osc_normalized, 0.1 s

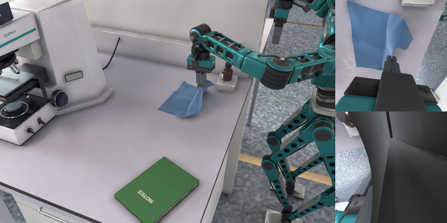R 278 55 209, 0 0 -100, 0 -100 0, 94. L 504 368 94, -8 1 -100, -99 11 8, 3. Camera 241 1327 716, 31 -73 -60, -92 -39 -1

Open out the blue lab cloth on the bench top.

[0.000, 0.000, 0.000, 0.000, 0.000, 0.000, -1.00, 0.062, -0.008, 0.005, -0.001, -0.076, 0.002, 1.00]
